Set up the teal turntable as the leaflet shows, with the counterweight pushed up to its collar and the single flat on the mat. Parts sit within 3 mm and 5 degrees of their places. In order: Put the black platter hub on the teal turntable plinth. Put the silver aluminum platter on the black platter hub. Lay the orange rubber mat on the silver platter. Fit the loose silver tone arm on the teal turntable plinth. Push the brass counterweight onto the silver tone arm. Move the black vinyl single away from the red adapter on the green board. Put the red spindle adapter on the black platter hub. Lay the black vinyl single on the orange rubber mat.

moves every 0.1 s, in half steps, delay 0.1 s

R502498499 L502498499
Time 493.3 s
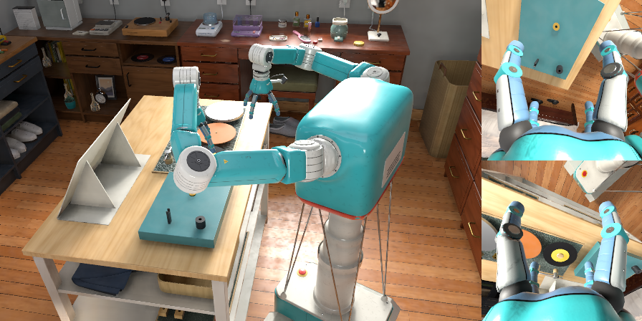C536 R518705616500600500445500417126t500427623i572500623m500572623r428500623e567674664 L464686528500600501555499584126t500573623i573500623m500427623r427500623e473663464

R502490499 L502492499
R502478499e501488497 L502478499e498490504
R502462499e500474496 L503462498e498476504
R502450499e501460494 L503450498e501462502
R503444498e500458496 L502444499e500456504
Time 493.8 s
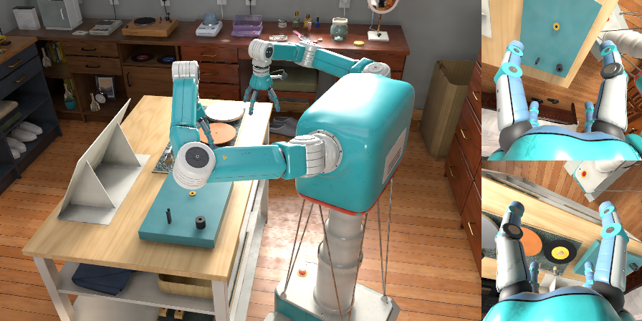C536 R518697616500600500445500417126t500427623i572500623m500572623r428500623e567668663 L464679528500600501555499584126t500573623i573500623m500427623r427500623e473658464

R502446499e500460496 L500446500e500456504
R502450499e501460497 L502450499e501454502
R502452499e501460497 L502452499e502456499
R502454499e501460497 L502454499e502456499
R502460499e502464499 L502458499e502458499
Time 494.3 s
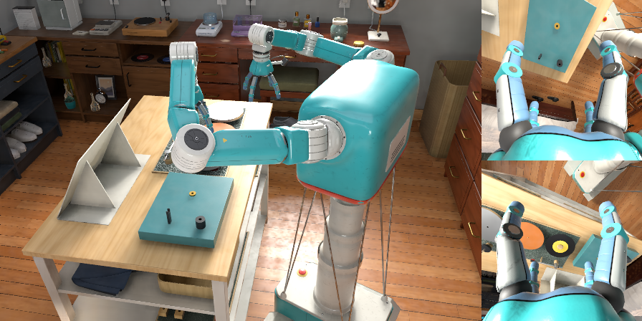C536 R518684616500600500445500417126t500427623i572500623m500572623r428500623e567657662 L464666528500600501555499584126t500573623i573500623m500427623r427500623e473645465

R500470500e502472499 L502470499e502464496
R500484500 L502484499
R502494499 L502494499
hold
hold
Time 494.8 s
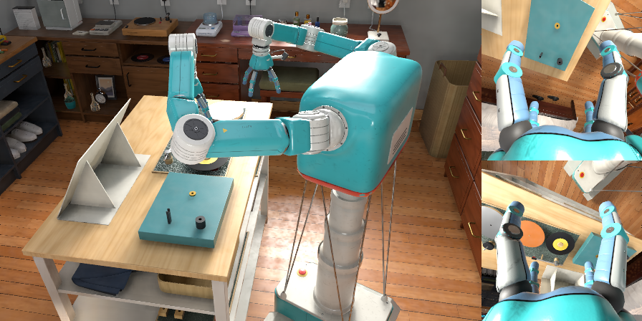C536 R518681616500600500445500417126t500427623i572500623m500572623r428500623e567654662 L464663528500600501555500584126t500573623i573500623m500427623r427500623e473641464

hold
hold
B500500502
B500500507
B499500514
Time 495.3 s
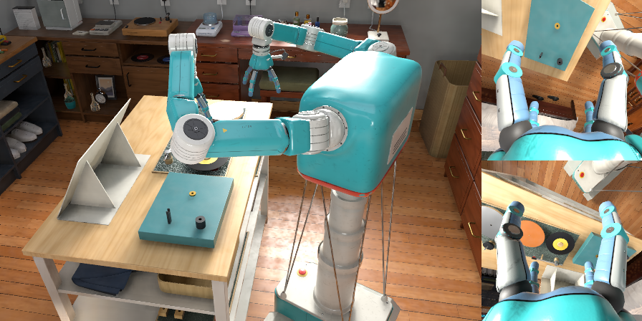C536 R518681616500600500445500416126t500427623i572500623m500572623r428500623e567654662 L464662528500600501554500584126t500573623i573500623m500427623r427500623e474641464

B499500521
B499501527
B499502532
R499498498 B499503537
L501498497 B499504541
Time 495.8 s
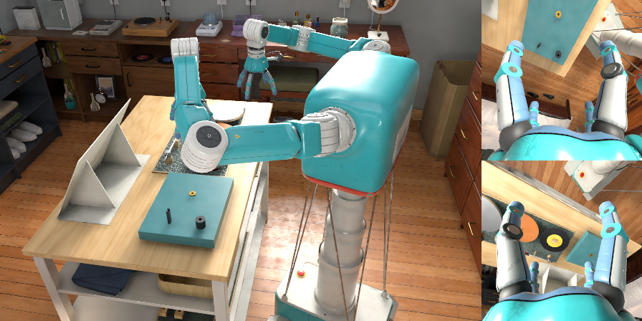C536 R512681608500600500454500411126t500427623i572500623m500572623r428500623e556654659 L467662515500600501546500589126t500573623i573500623m500427623r427500623e484641453

B498506546
B498507550
B498509556
B497511560
B497513563
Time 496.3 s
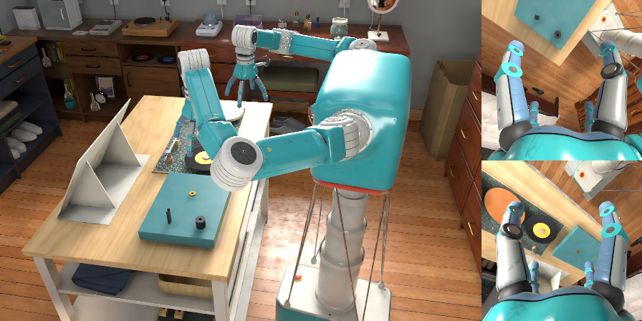C536 R502681593500600500472500404126t500427623i572500623m500572623r428500623e535654652 L476662493500600501527499596126t500573623i573500623m500427623r427500623e504641435

R502496499 L502496499 B496515567
L501496497 B496517568
B495519575
R501496497 B496522577
B496525581
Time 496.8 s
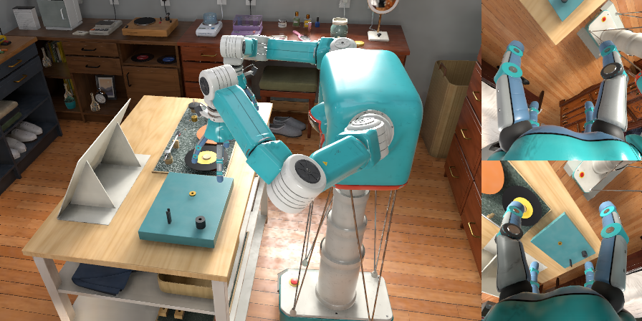C536 R494681570500600500498500400126t500427623i572500623m500572623r428500623e510653635 L495662466499600501501499600126t500573623i573500623m500427623r427500623e537641418

B497527582
B498530584
L502496499 B499532589
B500536587
B502538587
